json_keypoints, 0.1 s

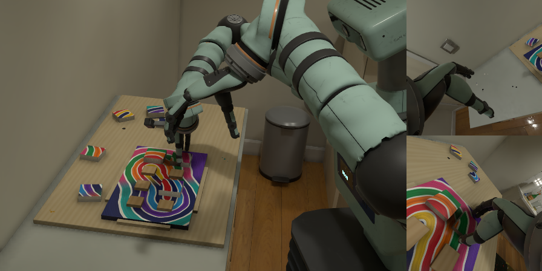R 425 -327 909, 0 0 -100, -25 -97 0, 58, tips 13 4 105, 18 74 105, 3 74 105. L 449 119 1196, 0 0 -100, -100 0 0, 81, tips 13 10 103, 18 -89 104, 3 -90 105. Base. Camera 571 834 1565, -15 -88 -46, -99 14 6
{"right": {"points": [425.4, -327.5, 1029.2, 434.7, -289.7, 909.2, 415.1, -365.0, 909.2], "thumb": [13.0, 4.0, 104.6], "index": [17.9, 74.4, 105.4], "middle": [3.3, 74.3, 105.3]}, "left": {"points": [448.9, 119.2, 1315.8, 398.4, 119.2, 1195.9, 499.0, 119.2, 1195.6], "thumb": [12.7, 10.3, 103.3], "index": [17.8, -89.0, 104.3], "middle": [3.4, -89.5, 105.2]}, "base": [0.0, 0.0, 0.000]}

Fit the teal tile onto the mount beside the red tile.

{"right": {"points": [427.4, -335.5, 1045.0, 436.8, -297.6, 925.0, 416.8, -373.3, 925.0], "thumb": [13.0, 2.5, 104.6], "index": [17.9, 75.9, 105.4], "middle": [3.3, 75.1, 105.3]}, "left": {"points": [448.7, 119.1, 1315.8, 398.2, 119.1, 1195.9, 498.8, 119.2, 1195.8]}, "base": [0.0, 0.1, 0.000]}
